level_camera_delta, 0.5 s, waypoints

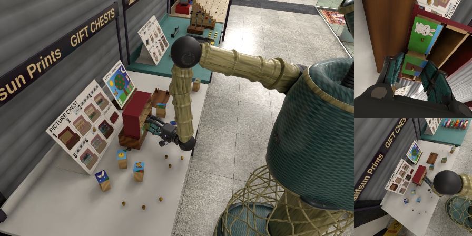R -93 878 943, -82 1 57, 0 -100 1, 55. Base. Camera 987, 3 66 75, 100 -5 0

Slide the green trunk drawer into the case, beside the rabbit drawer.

R522500495500500500500 B500500500
